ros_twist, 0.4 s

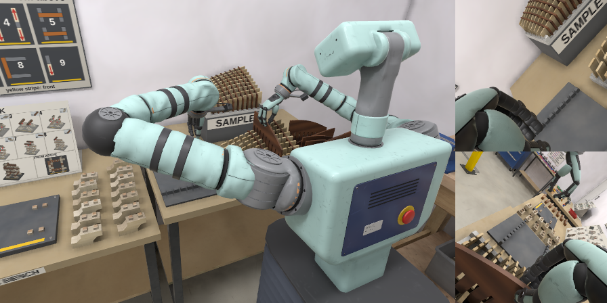R 525 -62 185, 0 6 -100, -1 100 6, 2, tips 12 32 105, 18 46 106, 4 46 106. L 461 242 221, 1 0 -100, -100 0 -1, 12, tips 13 -27 105, 18 -51 105, 3 -52 105. Base. Camera -317 493 658, 77 -36 -52, -40 -91 4

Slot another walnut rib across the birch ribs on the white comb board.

right_twist: {linear: {x: 0.000, y: -0.001, z: -0.022}, angular: {x: 0.00, y: 0.00, z: 0.00}}
right_gripper: {position: 0.000}
right_thumb: {thumb_x: 0.000, thumb_y: 0.000, thumb_z: 0.000}
right_index: {index_x: 0.000, index_y: 0.000, index_z: 0.000}
right_middle: {middle_x: 0.000, middle_y: 0.000, middle_z: 0.000}
left_twist: {linear: {x: 0.000, y: 0.000, z: 0.000}, angular: {x: 0.00, y: 0.00, z: 0.00}}
left_gripper: {position: 0.012}
left_thumb: {thumb_x: 0.000, thumb_y: 0.000, thumb_z: 0.000}
left_index: {index_x: 0.000, index_y: 0.000, index_z: 0.000}
left_middle: {middle_x: 0.000, middle_y: 0.000, middle_z: 0.000}
cmd_vel: {linear: {x: 0.000, y: 0.000}, angular: {z: 0.000}}
